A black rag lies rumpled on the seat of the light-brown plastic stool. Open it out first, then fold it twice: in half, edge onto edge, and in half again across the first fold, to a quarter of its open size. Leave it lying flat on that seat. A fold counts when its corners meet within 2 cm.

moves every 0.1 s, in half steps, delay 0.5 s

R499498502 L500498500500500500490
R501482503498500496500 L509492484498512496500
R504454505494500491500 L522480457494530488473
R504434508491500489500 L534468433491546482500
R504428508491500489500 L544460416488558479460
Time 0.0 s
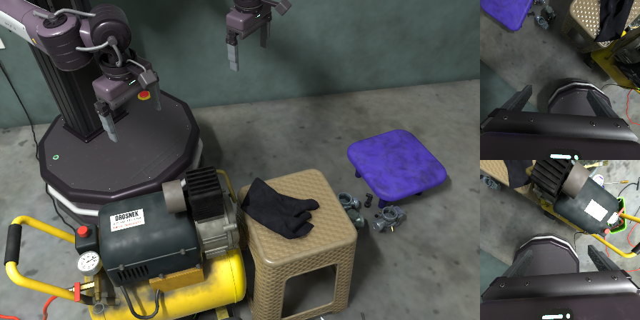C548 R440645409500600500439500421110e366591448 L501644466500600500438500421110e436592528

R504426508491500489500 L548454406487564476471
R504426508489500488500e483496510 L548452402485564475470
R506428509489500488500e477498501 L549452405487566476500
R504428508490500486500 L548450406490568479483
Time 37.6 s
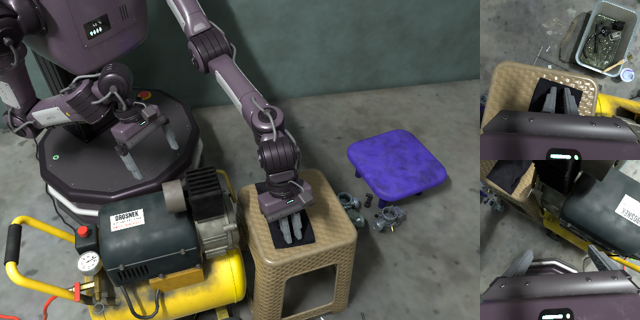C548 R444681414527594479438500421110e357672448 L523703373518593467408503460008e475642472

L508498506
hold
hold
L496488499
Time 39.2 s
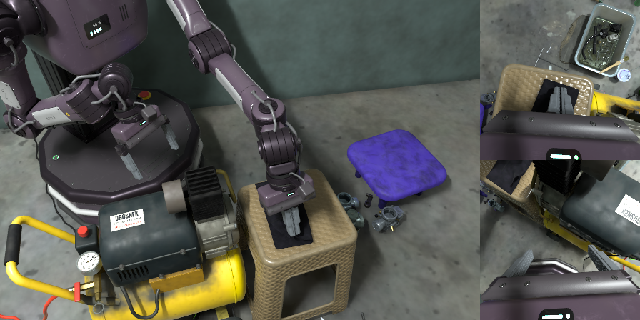C548 R444681414527594479438500421110e357672448 L523697373518593467408503460002e475643472

L490494493469498542500
L485496490469498537500
L482502487471500531500
L484510489477500523500
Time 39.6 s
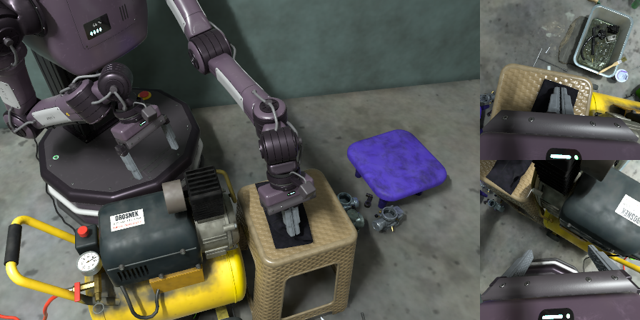C548 R444681414527594479438500421110e357672448 L523696373513592464409497460002e475643473

L490514493485500511500
L498518499496502495500
L505518503508506478500
L510516507515506464500
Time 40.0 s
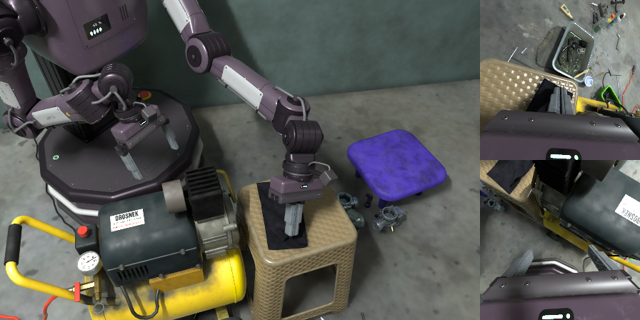C548 R444681414527594479438500421110e357672448 L520695371485579441417458464002e474643472

L511512505518506459500
L503506502514504473500
hold
hold
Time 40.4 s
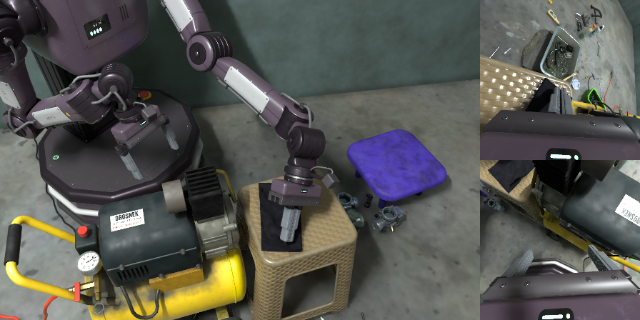C548 R444681414527594479438500421110e357672448 L519699369480573435419450469002e475643472

hold
hold
L500502500507504490500
L502506501514508480500
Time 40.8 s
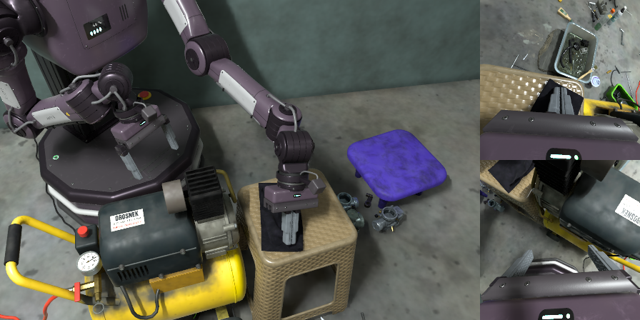C548 R444681414527594479438500421110e357672448 L520702370497583444408475469002e473646474

L510506507515510479500
L519504511510512482500
L524502514507512486500
L523502513509510487515
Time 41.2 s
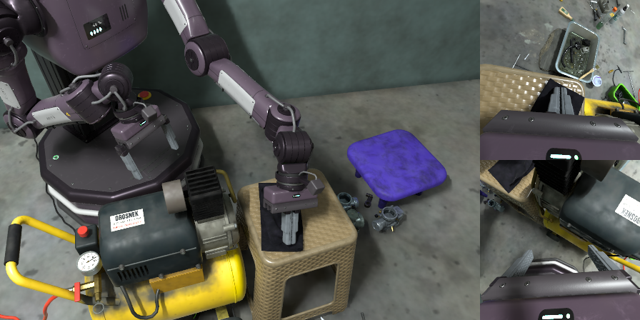C548 R444681414527594479438500421110e357672448 L520702370498584446407479469002e473646474

L513502509506506492507
hold
hold
hold
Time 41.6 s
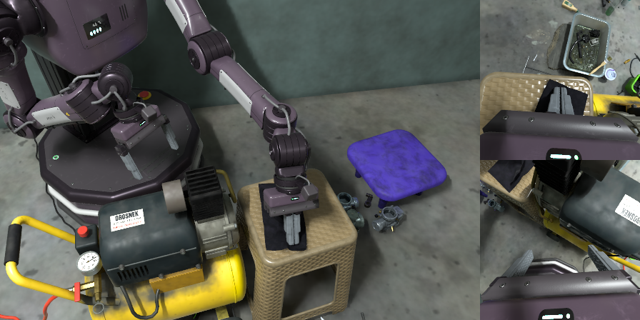C548 R444681414527594479438500421110e357672448 L524703371506588453403494476002e476644474

hold
L496502502500500500511
L493502500
L490500500502500501521
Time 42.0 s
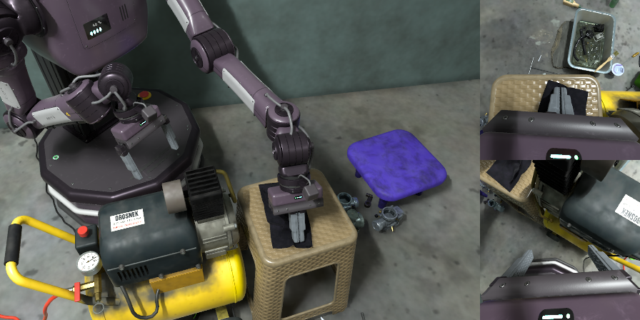C548 R444681414527594479439500421110e357672448 L526703372508589455402498479004e477643474

L487500498
L487500498500500500513
L487500498
L488500499
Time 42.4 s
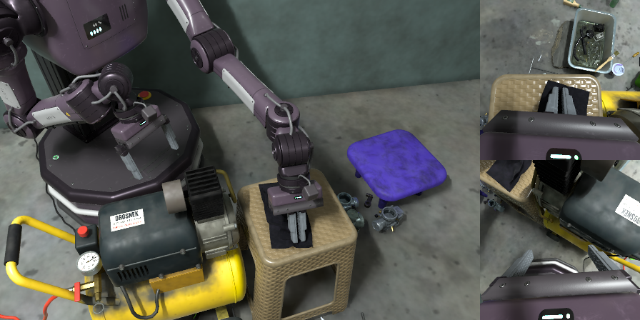C548 R444681414527594479439500421110e357672448 L526703372509589455402499478011e477643474

L487500498
L488500499
L492498502
L496496502
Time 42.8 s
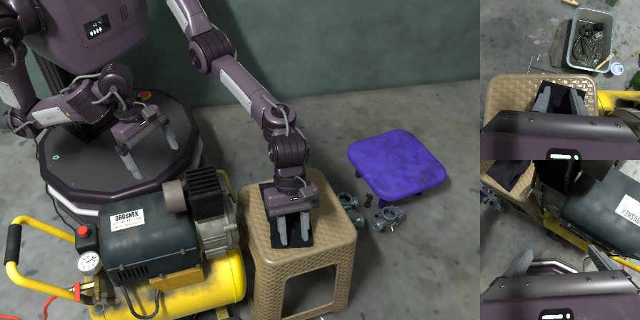C548 R444681414527594479438500421110e357672448 L523703372509589455402499479038e476644474

L497482501
L498468499
L500464500
L501468503
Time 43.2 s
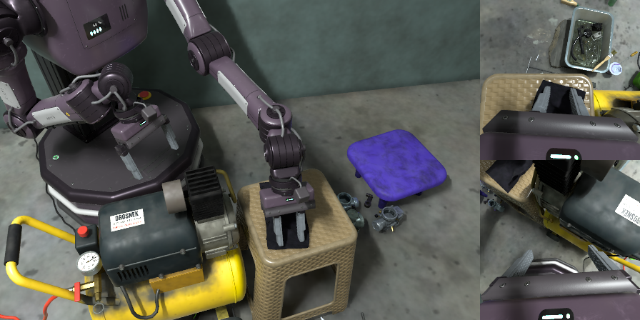C548 R444681414527594479438500421110e357672448 L521703371508589455402499478038e474646474

L499480502
hold
hold
hold
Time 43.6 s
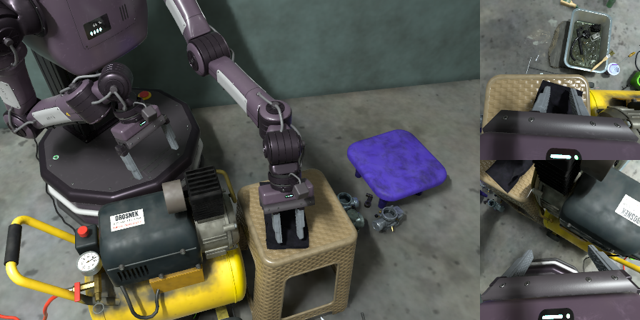C548 R444681414527594479438500421110e357672448 L521698371508589455402498479038e474646474

L488498528498500499490
L475500553499500497480
L472502566
L471502560501500498484
L480518540
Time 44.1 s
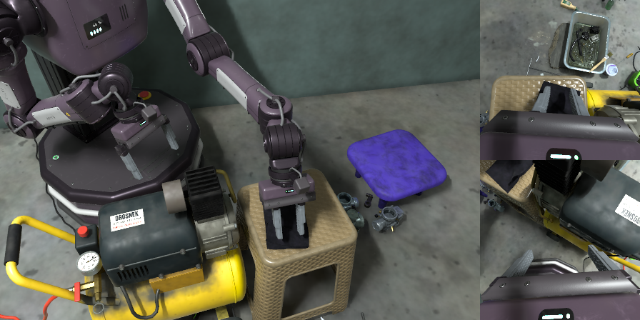C548 R444681414527594479438500421110e357672448 L521696371508589455402498479038e474646474

L488528511
L496528492
L500520483
L499510477
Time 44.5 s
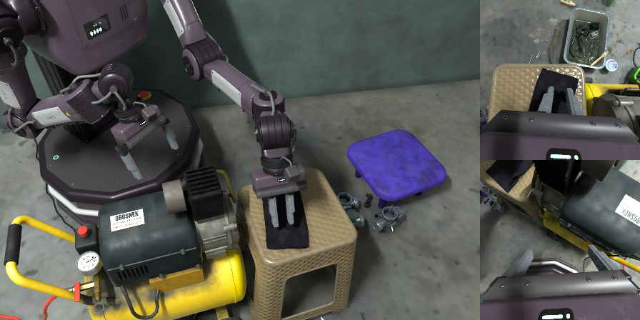C548 R444681414527594479439500421110e357672448 L516696382510589455402500478016e467658484

L499504473
L500500471
L500498471
L500492471
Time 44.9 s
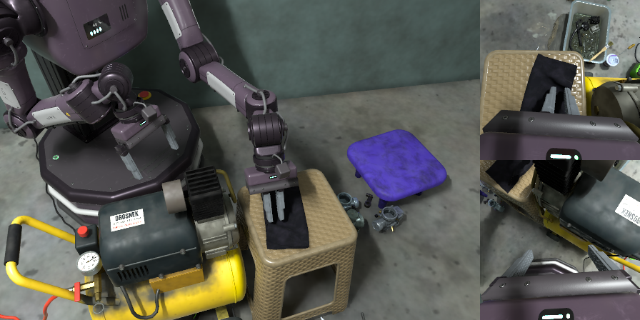C548 R444681414527594479438500421110e357672448 L514701384510589456402500478016e466660486

L503486475
L503472485
L502460494
L501470498
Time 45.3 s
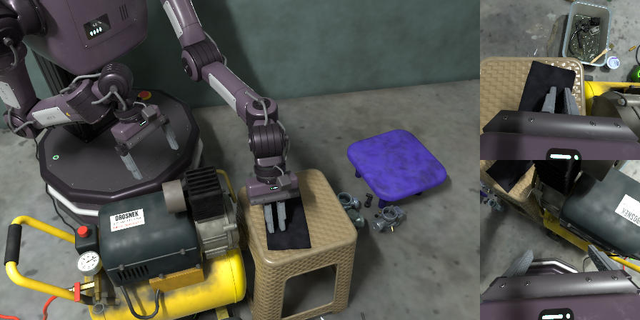C548 R444681414527594479438500421110e357672448 L514703378510589456402500478016e469656482

hold
L501498503
hold
hold
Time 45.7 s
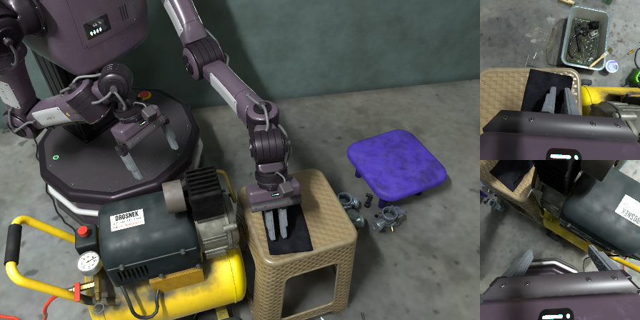C548 R444681414527594479438500421110e357672448 L514698373510589456402500478016e470651477

R499488502e502490501 L499490502e503488499
R499472502e503472499 L499472502e503470499
R499458502e503460499 L500456500e503458499
R500452500e506460502 L499450502e501456498
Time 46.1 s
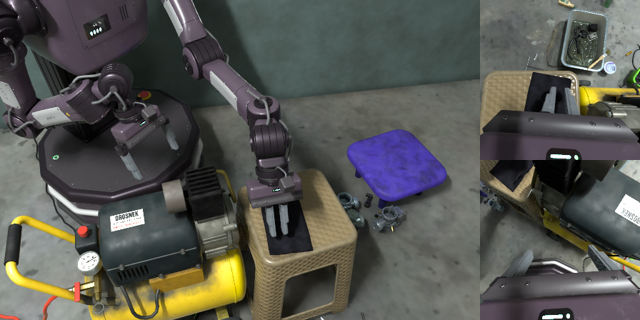C548 R444681414527594479438500421110e357672448 L515696373510589456402500478016e470651477

R500450500e509462504 L499450502e501458498
R500454500e506462502 L499454502e501458498
R499466502e498460496 L499466502e500458500
R499482502e492468494 L499482502e502468501
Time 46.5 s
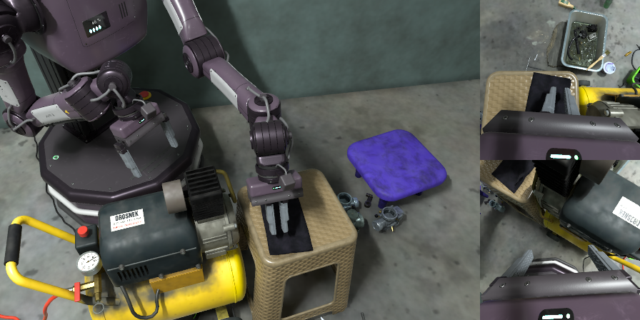C548 R444677414527594479438500421110e357667449 L515692373510589456402500478016e471646477

hold
hold
hold
hold
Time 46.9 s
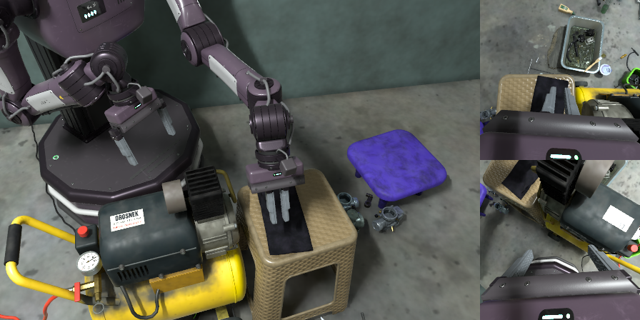C548 R444667414527594479438500421110e357658449 L515682373510589456402500478016e471637477

L500504524506530495504
L500514549515558489500
L502518560519570486500
L500520563521574488503
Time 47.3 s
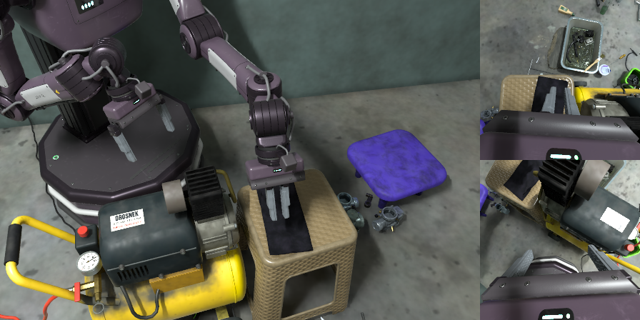C548 R444666414526594479439500421110e357656448 L515681373510589456402500478016e471635477

L501522566521576488500
L501522566521578488500
L502522564521576488500
L500522563520576485500
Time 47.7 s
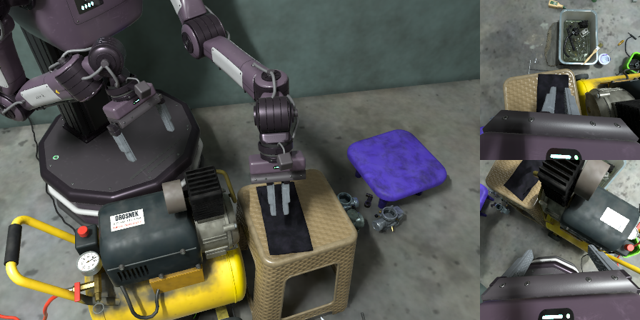C548 R444666414527594479439500421110e357656448 L515682378505591459400505500016e472635478

L501522566520576485500
L501522566521574488505
L500520556520566489500e502502504
L500518546517554490500e488518506
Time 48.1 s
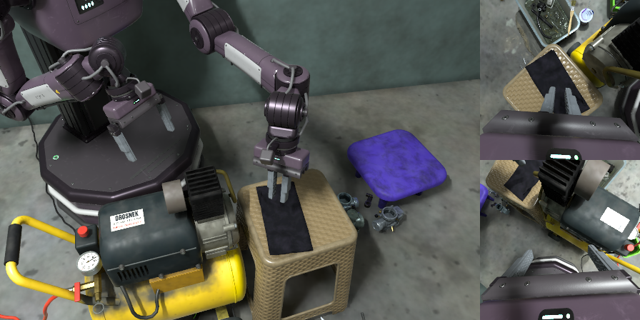C548 R444666414527594479438500421110e357656448 L515687391495596474417510555019e478632479

L497508525509530494500e489514505
L499500509503510499505
L499498502500500500497
hold
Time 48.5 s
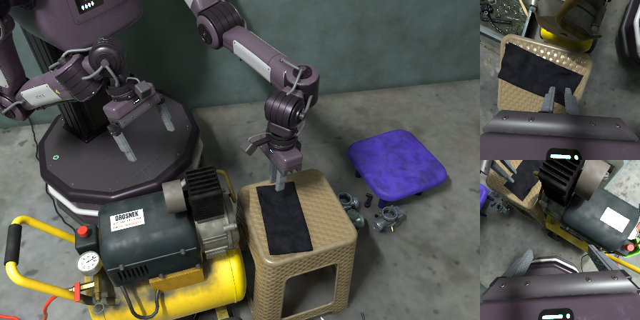C548 R444666414527594479438500421110e357656448 L515693405496600492462506592019e483629480

hold
hold
hold
hold
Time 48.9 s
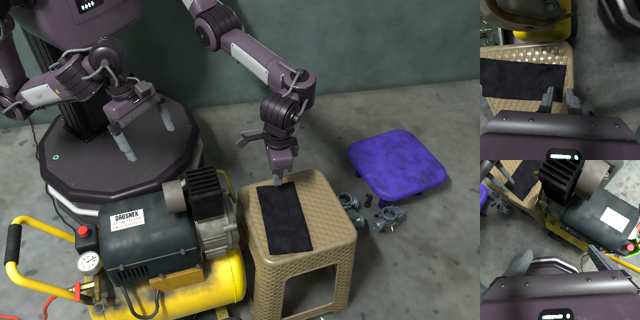C548 R444666414527594479438500421110e357656448 L515695411499600500487500599024e481632481

L500520507496502499500
L501542513494502498500
L499544512
L499530504496500499500
L498516503
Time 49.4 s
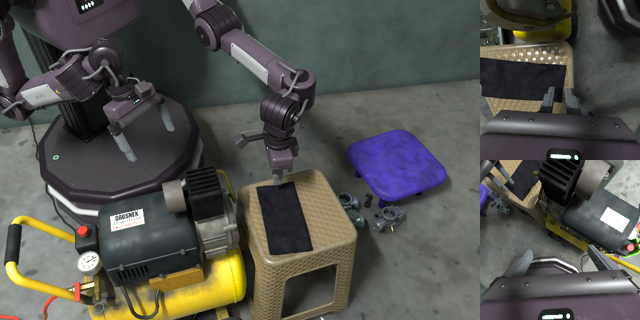C548 R444666414527594479438500421110e357656448 L515695411499600500486500599021e481632481

L499504502
hold
L497502501500500500493
hold
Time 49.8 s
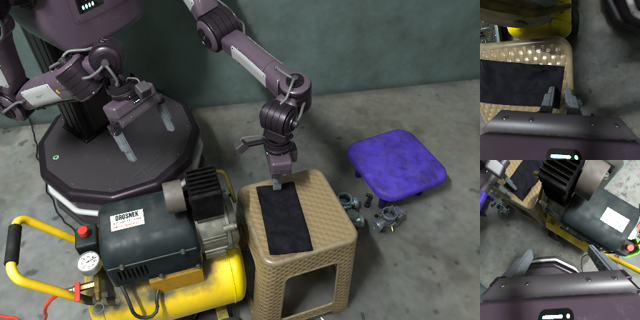C548 R444666414527594479438500421110e357656448 L515703413500600497487502599021e481635486

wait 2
L497502501502500501504
L499502502
L499502502500500500493
L498502499500500500493
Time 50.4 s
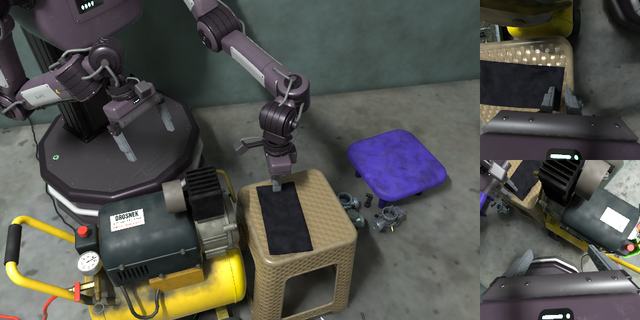C548 R444666414527594479439500421110e357656448 L515704413500600496487504599020e481636487

L498502496500500500493
L499502494
L499502494500500500495
L499502494
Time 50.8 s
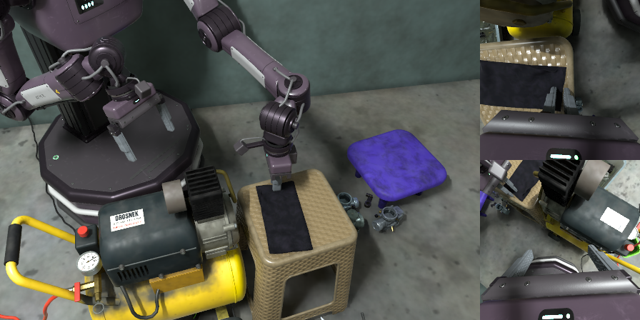C548 R444666414527594479438500421110e357656448 L515704413500600496487504599014e481636487

L497502493
L499502494
L497500501
L495490514
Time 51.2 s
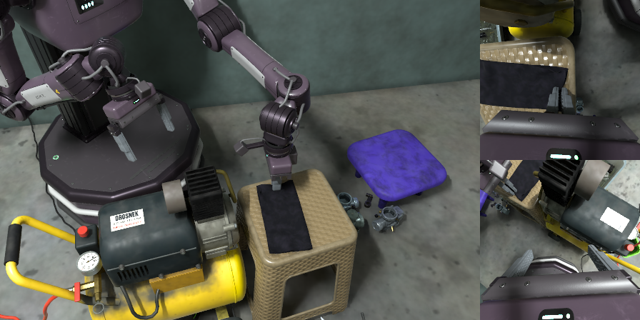C548 R444666414527594479438500421110e357656448 L515704412500600496487504599005e482635486

L495476525496500499500e482526519
L495470535491500499500e466542528
L495472538489500498500e459542525
L497484525e473524515
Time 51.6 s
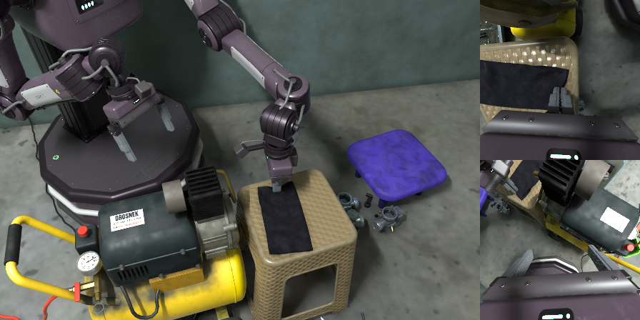C548 R444666414527594479438500421110e357656448 L516704410500600496487504599003e482634485

L498494511e492506504
L499498502500500500500e501500498
hold
hold
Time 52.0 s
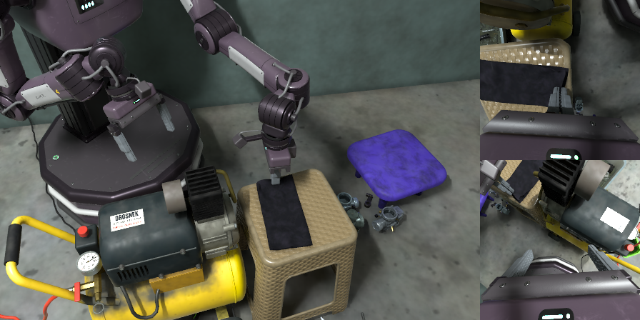C548 R444666414527594479438500421110e357656448 L515700416501600492487508599002e475642490

hold
hold
L502482480506500502500e502482472
L504468456511500502500e504464449
